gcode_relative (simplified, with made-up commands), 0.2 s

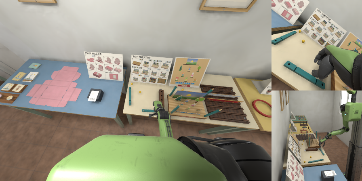R 405 -159 901, 10 1 -100, 99 -2 10, 27, tips 15 27 124, 24 69 125, 6 70 125, -10 40 66. Base. Camera 117 2 1683, 51 2 -86, 3 -100 0

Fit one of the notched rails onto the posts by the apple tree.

G91 G1 X0.1 Y0.9 Z-3.6 A0.0 B0.0 C0.0 S30.9
M100 (thumb) 0.3 -3.4 1.0
M100 (index) 0.0 1.0 0.4
